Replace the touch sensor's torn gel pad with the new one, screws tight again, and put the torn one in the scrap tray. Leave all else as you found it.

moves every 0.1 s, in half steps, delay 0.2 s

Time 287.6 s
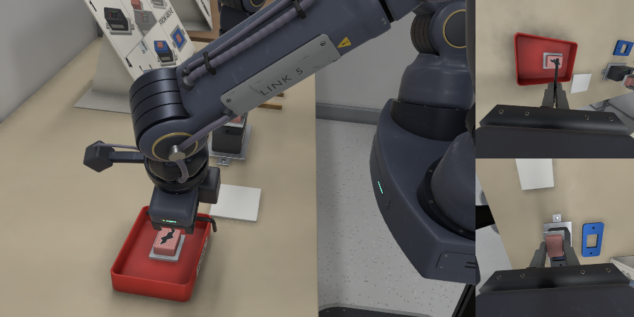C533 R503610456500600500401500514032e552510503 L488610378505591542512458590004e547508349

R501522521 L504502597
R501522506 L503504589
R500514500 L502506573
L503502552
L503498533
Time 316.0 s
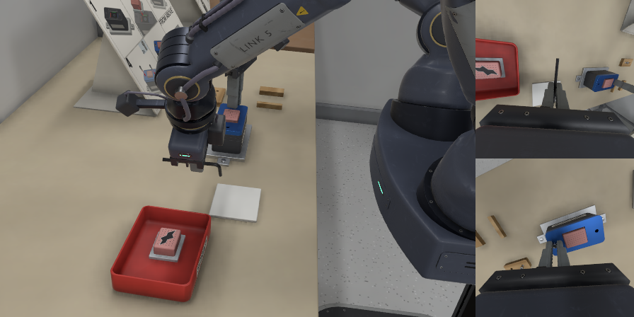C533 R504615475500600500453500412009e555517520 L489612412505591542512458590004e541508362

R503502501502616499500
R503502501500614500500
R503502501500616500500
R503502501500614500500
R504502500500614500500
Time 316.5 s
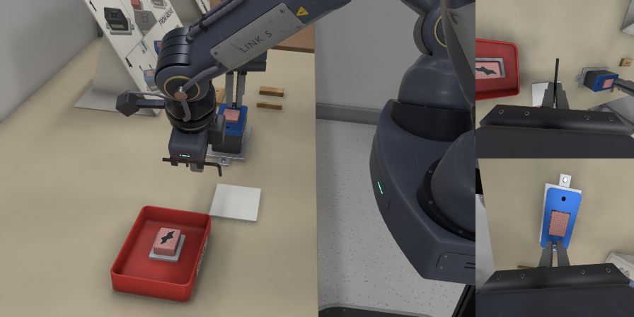C533 R504615475500600500400500498009e556512513 L489612412505591542512458590004e541508362

R503502501500614500500
R503502501499616498500
R503502501499612498500
R503502501502614499500
R504502500502614499500
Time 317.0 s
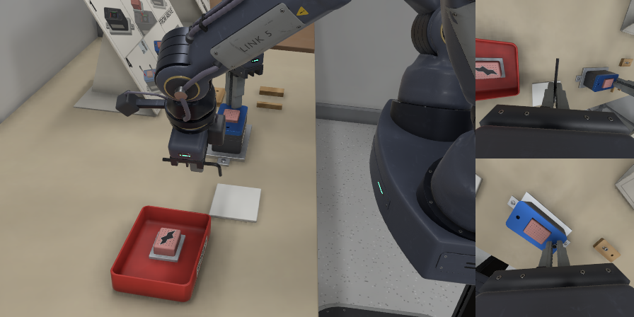C533 R504615475500600500448500585009e557507505 L489612412505591542512458590004e541508362

R504502500500616500500
R504502500500614500500e501492474
R504502500500614500500
R504502500500612500500
R504502500500614500500
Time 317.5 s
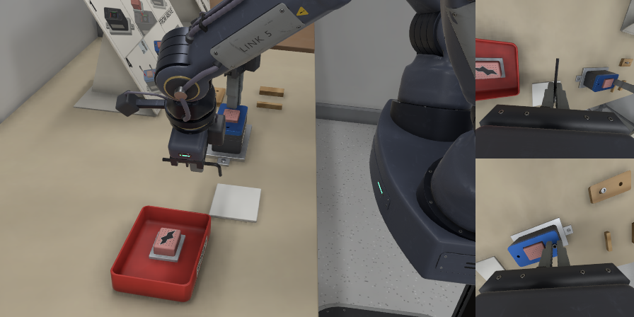C533 R504615475500600500549500587009e558504497 L489612412505591542512458590004e541508362

R504502500499614498500
R504502500500614500500
R504502500500614500500
R504502500500616500500
R502500499500616500500
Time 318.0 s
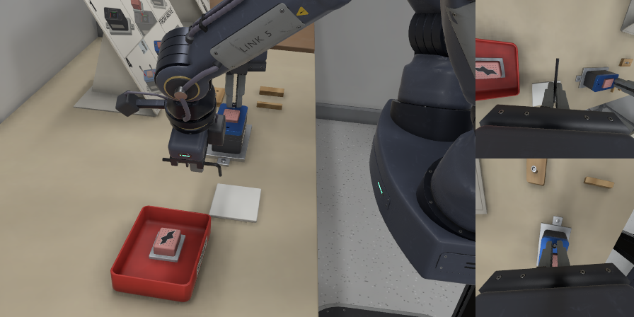C533 R504615475500600500600500503009e559502487 L489612412505591542512458590004e541508362

R502500499500612500500
R502500499500612500500
R503500501500606500500
R503500501500568500500e498504457
R503500501500526500500
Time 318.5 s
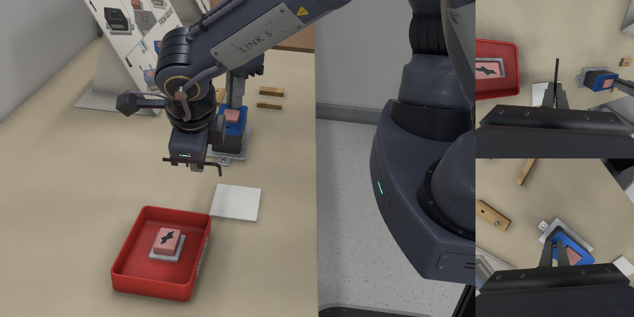C533 R504616475500600500552500414009e560501475 L489612412505591542512458590004e541508362

R503500501500504500500
hold
R503500501500500500506
hold
hold
hold
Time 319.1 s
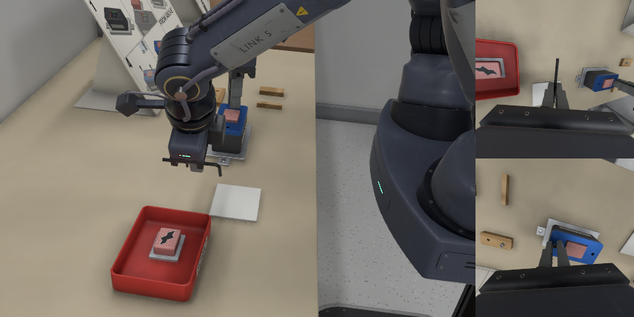C533 R504616475500600500523500403009e560501470 L489612412505591542512458590004e541508362

hold
hold
R500498500500492500500
R502500499500456500500
R503500501500416500500
R503498501500396500500
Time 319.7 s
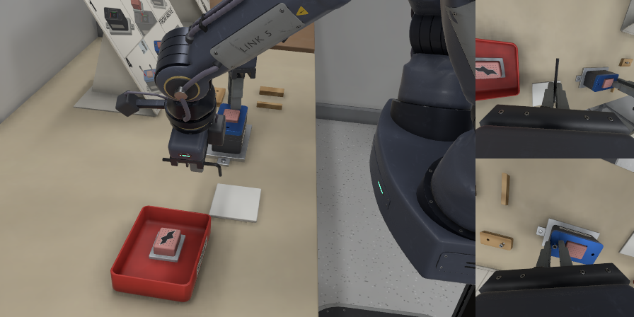C533 R504616475500600500525500403015e559501470 L489612412505591542512458590004e541508362

R501498502500396500500
R501498502500392500500
R501498502498392501500
R500498500498394501500
R502498499500396500500
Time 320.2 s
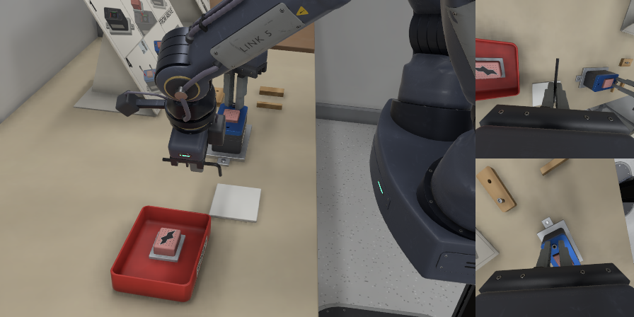C533 R504616475500600500591500458015e559501480 L489612412505591542512458590004e541508362

R503498501500394500500
R503498501500392500500
R503500501500396500500
R502500499500394500500
R502500499500392500500
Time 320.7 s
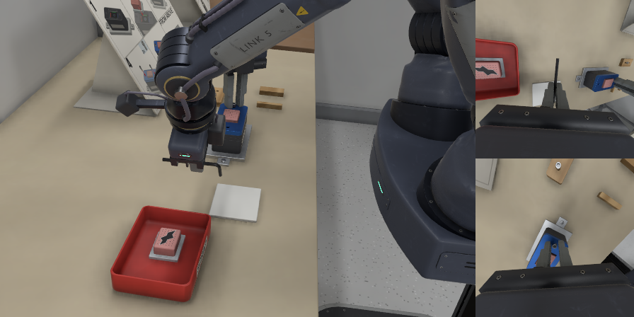C533 R504616475500600500585500552015e558502490 L489612412505591542512458590004e541508362

R503498501500390500500e494514541
R503498501500396500500
R503498501500394500500
R502500499500392500500
R502500499500392500500
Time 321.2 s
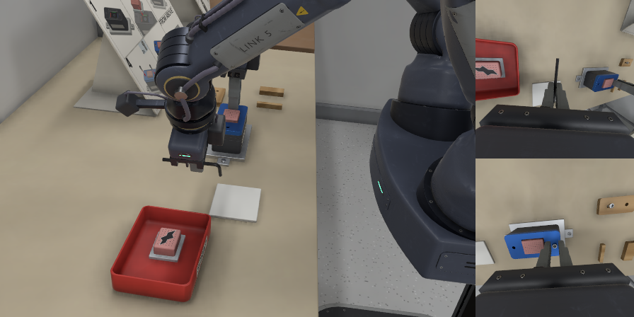C533 R504616475500600500504500600015e557505500 L489612412505591542512458590004e541508362

R503498501500392500500
R503498501500394500500
R503500501500394500500
R503500501500394500500
R502498499500394500500
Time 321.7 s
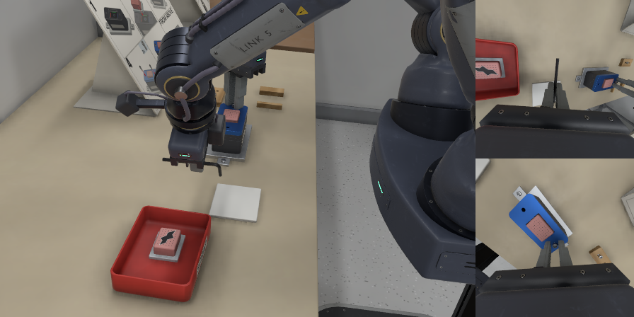C533 R504616475500600500419500559015e556508507 L489611412505591542512458590004e541508362

R502498499500394500500
R503500501500394500500
R503500501500392500500
R503498501500394500500
R502498499500394500500
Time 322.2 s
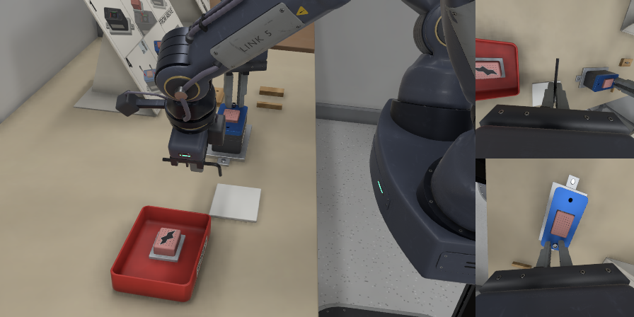C533 R504616475500600500406500465015e555512514 L489612412505591542512458590004e541508362

R502500499500392500500e494526529
R500500500500392500500
R500500500500394500500
R502500499498402501500
R502500499498438501500
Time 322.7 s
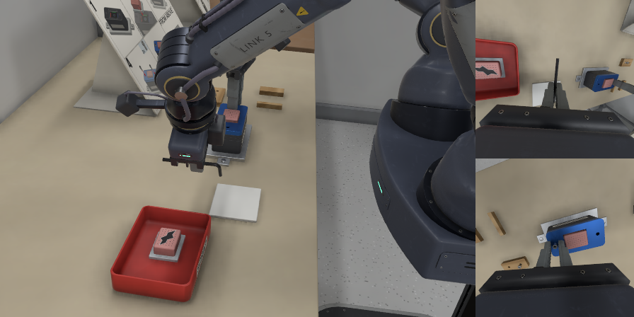C533 R504616475500600501477501403015e554518521 L489612412505591542512458590004e541508362

R502498499500478500500
R502498499
R502498499500500500500
hold
hold
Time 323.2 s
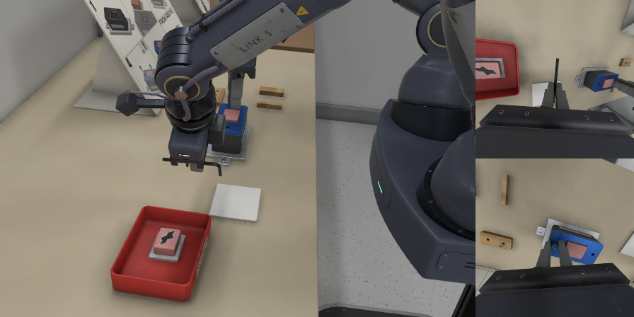C533 R504616475500600500524500403015e554521523 L489612412505591542512458590004e541508362

hold
R502496499500500500495
hold
hold
R502500499500500500497
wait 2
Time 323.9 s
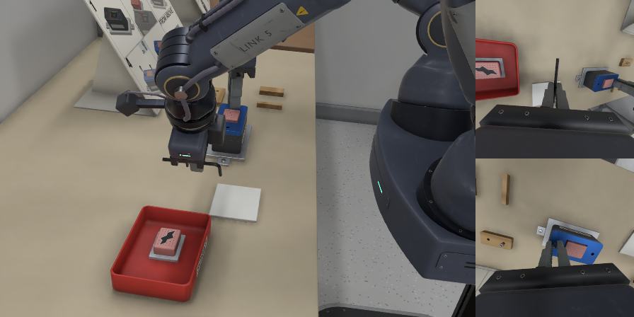C533 R504615475500600500524500403009e554520523 L489612412505591542512458590004e541508362

R502500499500508500500
R502498499500546500500
R502498499500588500500
R502498499500610500500
R502498499500616500500
R502498499500614500500
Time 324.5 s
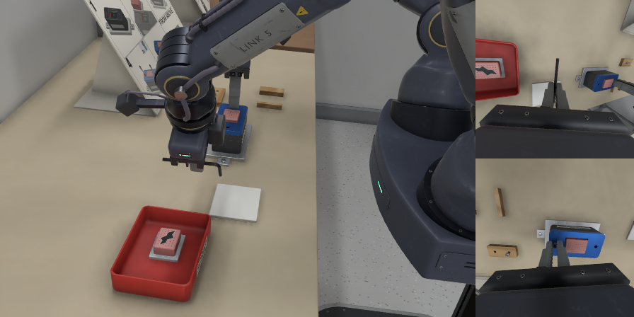C533 R504615475500600500492500400009e554518521 L489612412505591542512458590004e541508362

R502498499500614500500e501484478
R502498499501616502500
R502498499501614502500
R502498499500612500500
R502498499500614500500
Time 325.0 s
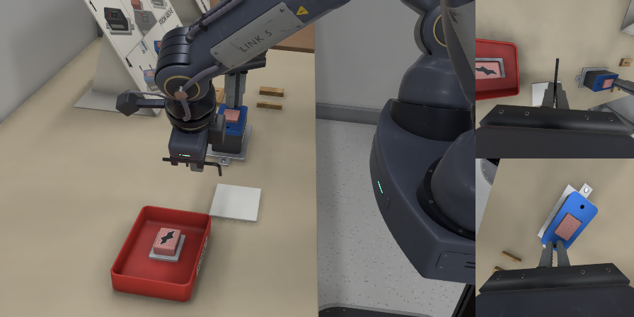C533 R504616475500600500409500458009e555513515 L489611412505591542512458590004e541508362

R502498499500616500500
R502498499500614500500
R502498499500612500500
R502498499500614500500
R502498499500616500500
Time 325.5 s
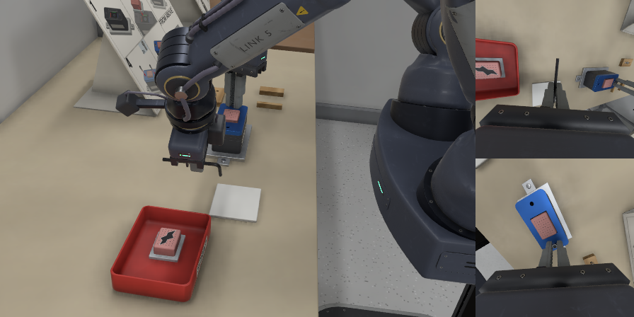C533 R504616475500600500418500558009e556508507 L489612412505591542512458590004e541508362

R502498499500614500500
R502498499500616500500
R502498499500616500500e504492475
R502498499500616500500
R502498499501612502500
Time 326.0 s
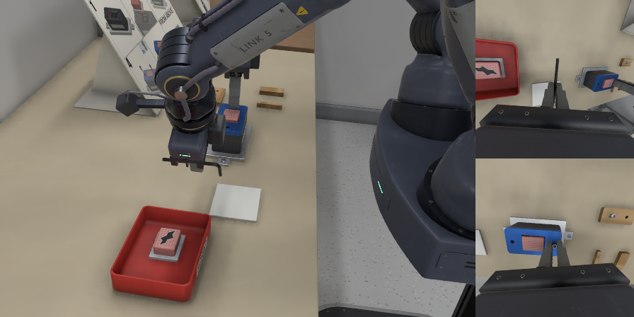C533 R504616475501600500508500600009e557504498 L489612412505591542512458590004e541508362

R502496499501614502500
R502496499500612500500
R502496499498614501500
R502496499500614500500
R502496499500614500500
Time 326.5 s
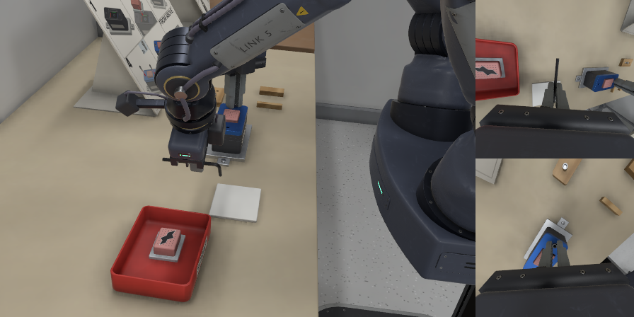C533 R504616475500600500591500542009e558502489 L489612412505591542512458590004e541508362

R502496499500614500500
R502496499501614502500
R503496501501614502500
R503496501500614500500
R503496501500608500500
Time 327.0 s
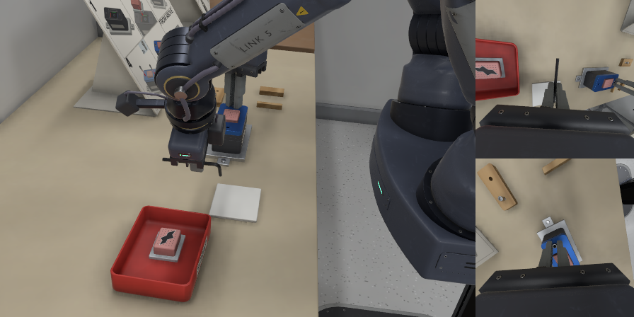C533 R504616475500600500582500443009e559501478 L489611412505591542512458590004e541508362

R503496501500566500500
R501496502500524500500
hold
hold
R501496502501498502506
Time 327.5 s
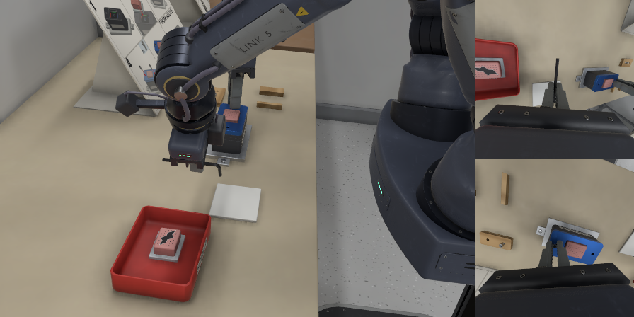C533 R504616475500600500523500403009e560502470 L489612412505591542512458590004e541508362

hold
hold
R503496501500500500500
R504498500500494500500
R503500501500456500500
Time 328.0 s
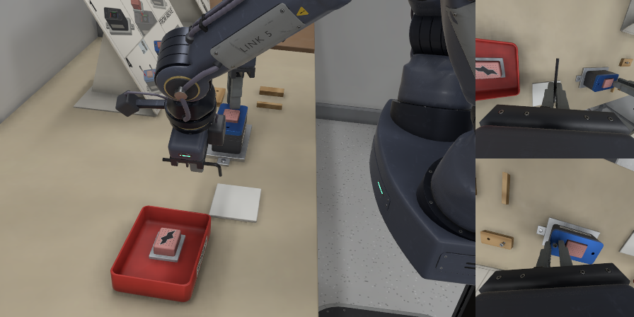C533 R504615475499600500524500403015e560502469 L489612412505591542512458590004e541508362

R503500501500416500500
R501500502500396500500 L501498502
R503500501500394500500
R503500501500392500500
R503498501500392500500
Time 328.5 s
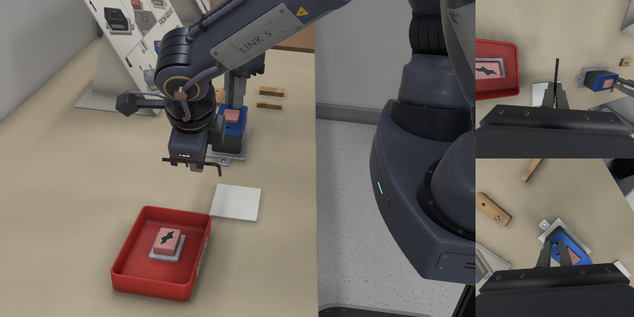C533 R504615475500600500574500433015e560501475 L489612412505591542512458590004e541508362

R502498499500394500500
R502498499500394500500
R502498499500394500500
R502500499500392500500
R500500500500394500500
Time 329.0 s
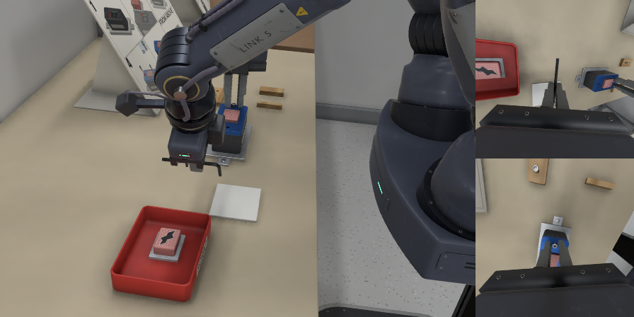C533 R504615475500600500597500525015e559501486 L489612412505591542512458590004e541508362

R500498500500394500500
R501498502500392500500
R503498501500394500500
R503498501500394500500
R503498501500394500500
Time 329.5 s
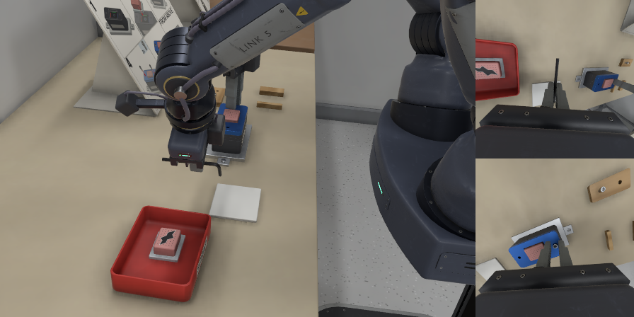C533 R504615475500600500533500594015e558503495 L489611412505591542512458590004e541508362

R503500501500392500500
R504500500500392500500
R503500498500394500500
R502498499500396500500e492518533
R503498501500394500500
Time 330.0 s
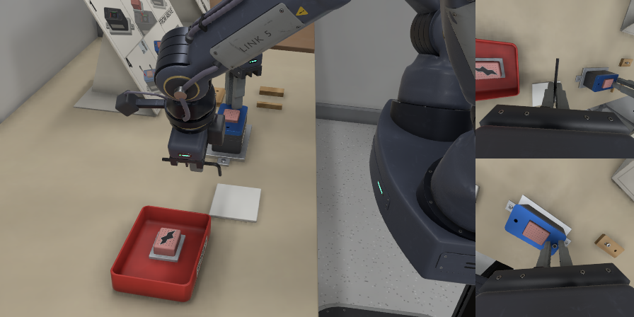C533 R504615475500600500439500580015e557506503 L489611412505591542512458590004e541508362

R503498501500392500500
R503500501500394500500
R500500500500392500500
R501500502500394500500
R502498499500394500500
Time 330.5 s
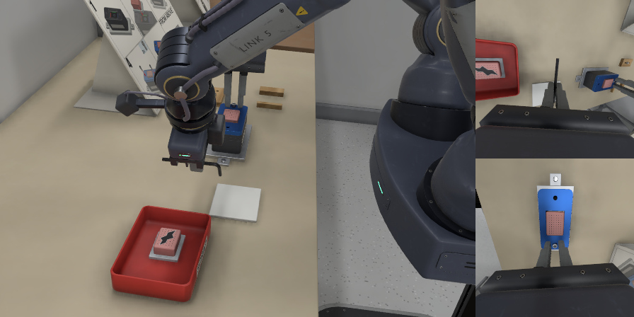C533 R504615475500600500400500494015e556510511 L489612412505591542512458590004e541508362

R503498501500392500500
R503498501500394500500
R503500501500396500500
R502500499498394501500
R502498499498394501500
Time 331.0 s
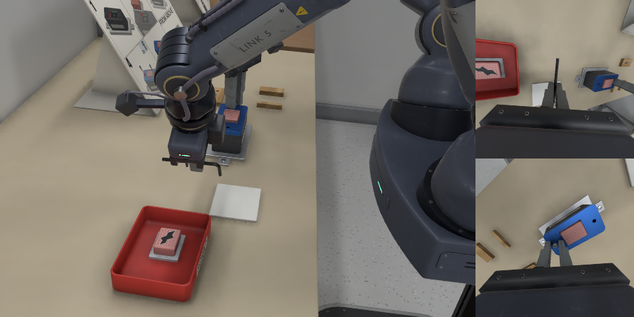C533 R504615475500600500449501414015e555515517 L489611412505591542512458590004e541508362

R502498499500400500500e494526525
R502500499500436500500
hold
hold
hold
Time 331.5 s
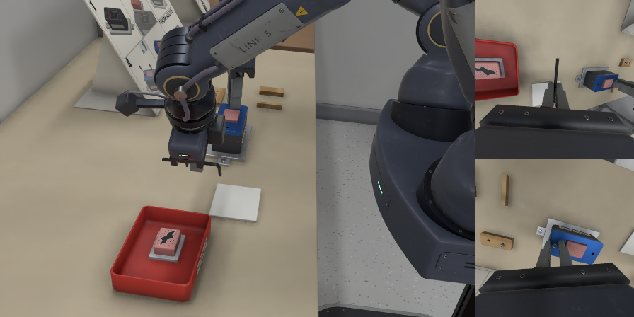C533 R504616475500600500524500403015e554520523 L489612412505591542512458590004e541508362

hold
R503500501501500502500
R502500499501500502495
R502500499
hold
hold
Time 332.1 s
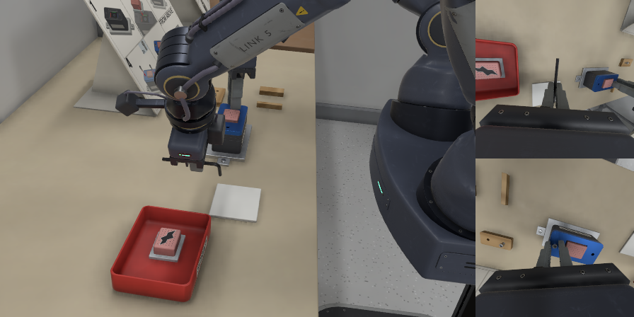C533 R504616475500600500524500403015e554520523 L489611412505591542512458590004e541508362

R502498499500500500497
hold
R502498499500508500500
R502498499500546500500
R502498499500588500500
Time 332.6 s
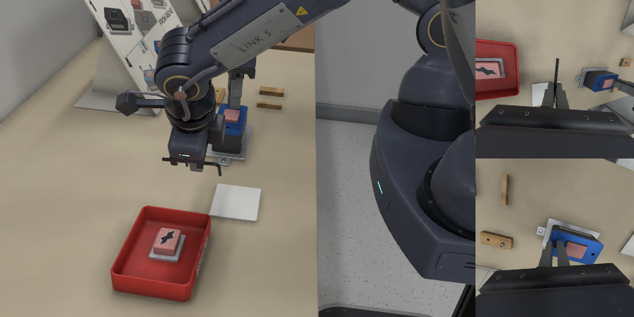C533 R504616475500600500523501403009e554520523 L489611412505591542512458590004e541508362

R502498499500610500500
R503498501500616500500
R503498501500614500500
R503498501500612500500
R503498501500614500500
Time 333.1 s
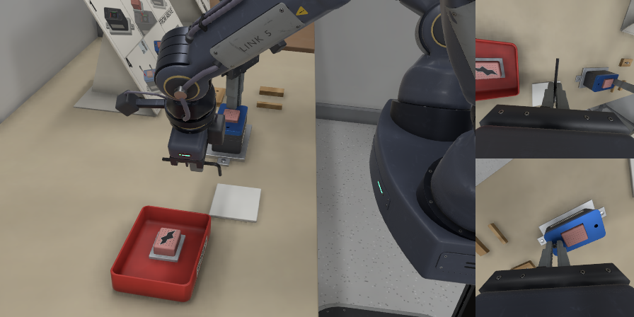C533 R504616475500600500443500418009e555516518 L489611412505591542512458590004e541508362

R503498501500616500500
R503498501502612499500
R503498501502614499500e500488477
R503496501500614500500
R503496501500614500500
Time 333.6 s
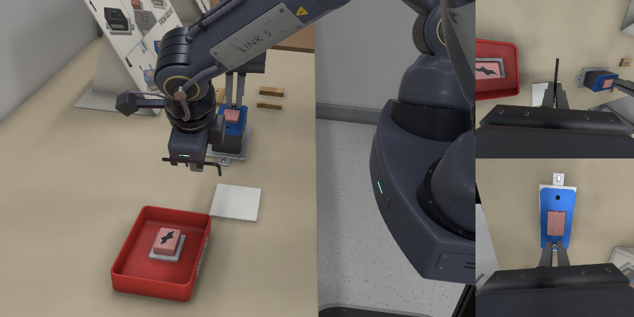C533 R504616475501600500400501509009e556511511 L489612412505591542512458590004e541508362

R503496501500616500500
R502496499500612500500
R502496499500612500500
R502496499500614500500
R502496499500614500500
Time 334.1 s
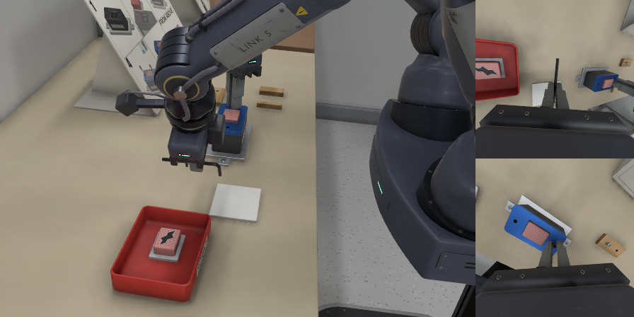C533 R504616475500600499458501591009e557507504 L489611412505591542512458590004e541508362

R502496499500612500500
R502496499500616500500
R502498499500616500500
R502498499500614500500
R502498499500612500500
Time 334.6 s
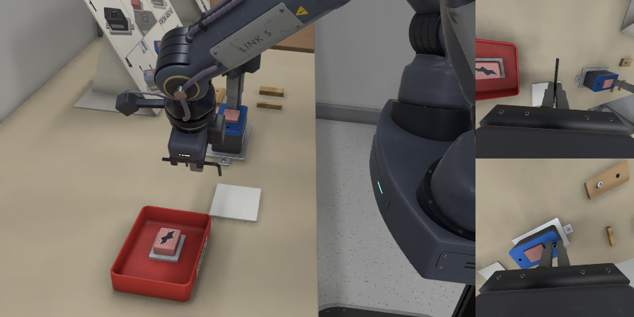C533 R504616475500600499558501581009e558503495 L489611412505591542512458590004e541508362

R502498499500616500497
R502498499500614500500
R502496499500612500500e500496465
R502496499500612500500
R503496501500612500500
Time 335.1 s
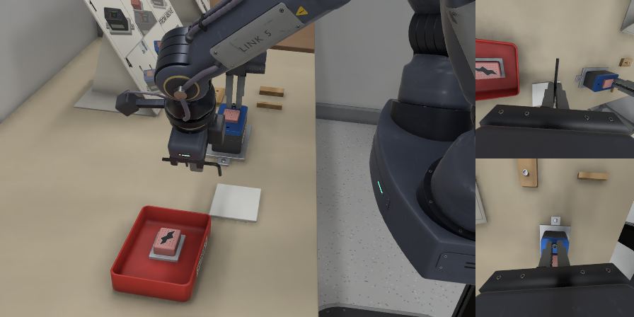C533 R504616475500600500600500490009e559501484 L489611412505591542512458590004e541508362

R503496501501614502500
R503496501501614502500
R502496499500604500500
R502496499500566500500
hold
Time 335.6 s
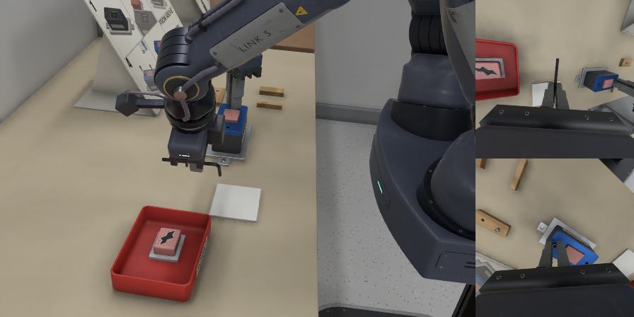C533 R504616475499600500542500409009e559501472 L489612412505591542512458590004e541508362

R502496499500504500500
hold
hold
R502496499500498500507
hold
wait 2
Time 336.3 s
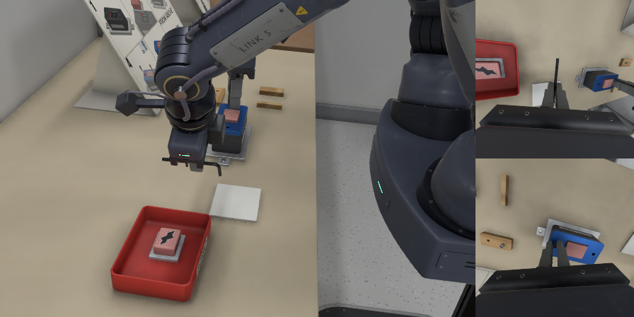C533 R504616475500600500522500403009e559502468 L489611412505591542512458590004e541508362

hold
hold
R503500501500492500500
R503500501500456500500
R503500501500416500500
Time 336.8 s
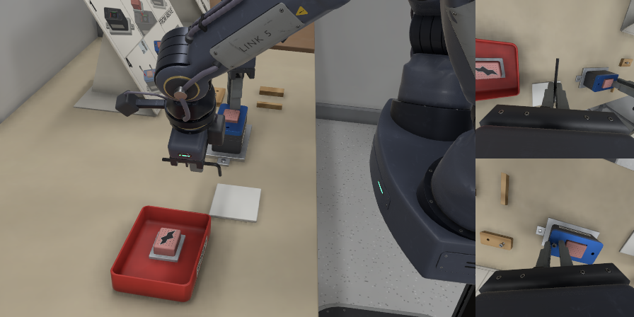C533 R504616475500600500524500403016e559502468 L489612412505591542512458590004e541508362

R503498501500396500500
R503498501500394500500
R503498501500396500500
R501500502500394500500
R501498502498392501500
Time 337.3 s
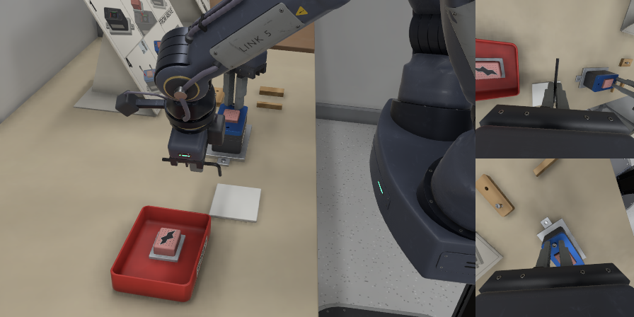C533 R504616475500600501586501449016e559501476 L489612412505591542512458590004e541508362

R501498502498392501500
R503498501500394500500
R503498501500392500500
R502498499500392500500
R502498499500394500500
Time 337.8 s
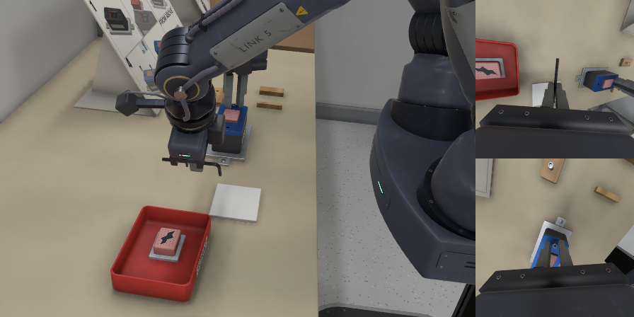C533 R504616475499600500590501543016e559501487 L489611412505591542512458590004e541508362

R503500501500392500500
R503500501500394500500
R503498501500394500500
R502498499500394500500
R502498499500392500500
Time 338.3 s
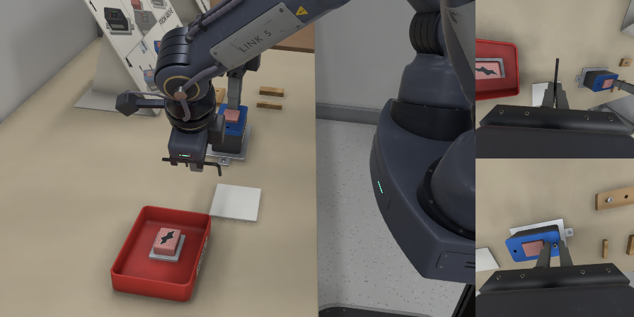C533 R504616475500600499514501599016e558504497 L489611412505591542512458590004e541508362

R503500501500394500500
R503500501500394500500
R503500501500394500500
R503498501500392500500
R503498501500390500500
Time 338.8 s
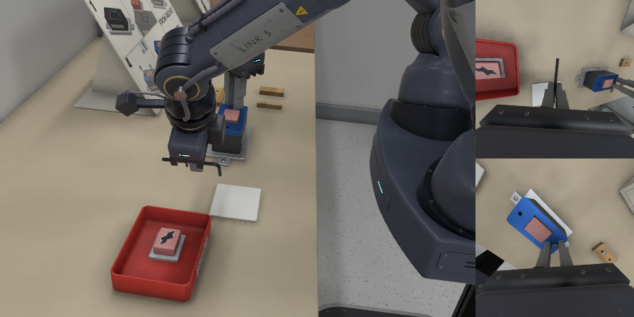C533 R504616475501600500426501568016e557507504 L489611412505591542512458590004e541508362

R503500501500392500500
R500500500500394500500
R500500500500394500500
R500498500498396501500
R503498501498394501500
